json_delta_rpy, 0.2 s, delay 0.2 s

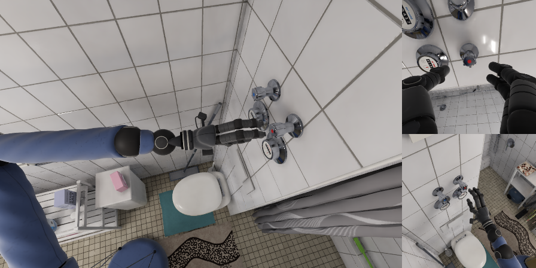R 426 -857 1672, -15 -99 -1, -22 2 98, 84, tips 0 -54 177, 15 53 178, -15 53 178. Camera 226 -644 2152, 44 -12 -89, -25 -97 1

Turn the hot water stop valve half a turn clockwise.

{"arm": {"position": {"x": 0.4, "y": -1.0, "z": 0.0}, "rotation": {"roll": 0.0, "pitch": 1.1, "yaw": 1.9}, "grip": 0.56}}
